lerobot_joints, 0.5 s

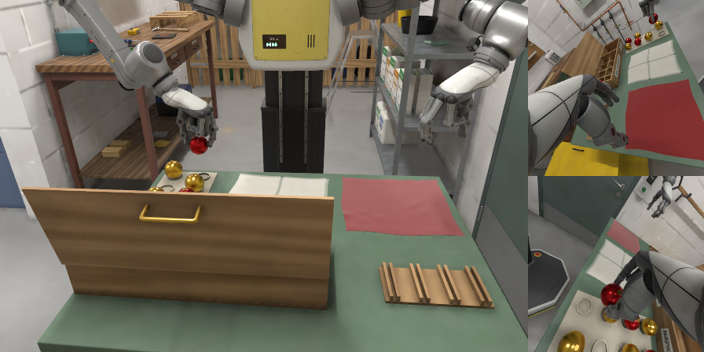R joints 101 80 -147 132 -19 5 76, 388 -218 125, 0 0 -100, 15 99 0, 29, tips 13 17 134, 16 77 135, 7 48 67, -11 47 60. L joints 61 98 -70 128 110 -39 -28, 502 347 202, 0 0 -100, -46 89 -1, 68, tips 12 -9 134, 26 -93 136, 7 -93 135, -11 -44 71. Torso joints 782. Base. Camera 1345 71 539, -88 -12 -47, -11 99 -3
{"right_j1.pos": 101.3, "right_j2.pos": 80.1, "right_j3.pos": -147.3, "right_j4.pos": 132.5, "right_j5.pos": -18.9, "right_j6.pos": 4.5, "right_j7.pos": 76.4, "right_grip.pos": 28, "right_thumb_x.pos": 13.1, "right_thumb_y.pos": 17.1, "right_thumb_z.pos": 134.1, "right_index_x.pos": 16.3, "right_index_y.pos": 77.0, "right_index_z.pos": 135.1, "right_middle_x.pos": 6.8, "right_middle_y.pos": 48.5, "right_middle_z.pos": 67.4, "right_ring_x.pos": -10.8, "right_ring_y.pos": 46.8, "right_ring_z.pos": 60.4, "left_j1.pos": 61.1, "left_j2.pos": 97.6, "left_j3.pos": -70.3, "left_j4.pos": 127.8, "left_j5.pos": 110.1, "left_j6.pos": -38.7, "left_j7.pos": -28.0, "left_grip.pos": 66, "left_thumb_x.pos": 11.7, "left_thumb_y.pos": -8.8, "left_thumb_z.pos": 134.3, "left_index_x.pos": 25.7, "left_index_y.pos": -93.1, "left_index_z.pos": 135.5, "left_middle_x.pos": 7.1, "left_middle_y.pos": -93.4, "left_middle_z.pos": 135.4, "left_ring_x.pos": -10.8, "left_ring_y.pos": -43.8, "left_ring_z.pos": 71.3, "t1.pos": 782.3, "forward.pos": 0.0, "left.pos": 0.0, "turn_left.pos": 0.0}

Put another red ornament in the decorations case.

{"right_j1.pos": 98.1, "right_j2.pos": 70.7, "right_j3.pos": -135.8, "right_j4.pos": 125.0, "right_j5.pos": -7.8, "right_j6.pos": -1.0, "right_j7.pos": 83.7, "right_grip.pos": 14, "right_thumb_x.pos": 13.1, "right_thumb_y.pos": 29.1, "right_thumb_z.pos": 132.1, "right_index_x.pos": 17.4, "right_index_y.pos": 66.2, "right_index_z.pos": 132.9, "right_middle_x.pos": 6.8, "right_middle_y.pos": 48.5, "right_middle_z.pos": 67.3, "right_ring_x.pos": -10.8, "right_ring_y.pos": 46.8, "right_ring_z.pos": 60.4, "left_j1.pos": 61.1, "left_j2.pos": 97.7, "left_j3.pos": -70.3, "left_j4.pos": 127.9, "left_j5.pos": 110.1, "left_j6.pos": -38.6, "left_j7.pos": -27.9, "left_grip.pos": 66, "left_thumb_x.pos": 11.8, "left_thumb_y.pos": -9.2, "left_thumb_z.pos": 134.3, "left_index_x.pos": 25.7, "left_index_y.pos": -92.7, "left_index_z.pos": 135.5, "left_middle_x.pos": 7.0, "left_middle_y.pos": -92.9, "left_middle_z.pos": 135.4, "left_ring_x.pos": -10.8, "left_ring_y.pos": -43.8, "left_ring_z.pos": 71.4, "t1.pos": 782.3, "forward.pos": 0.1, "left.pos": 0.1, "turn_left.pos": 0.0}
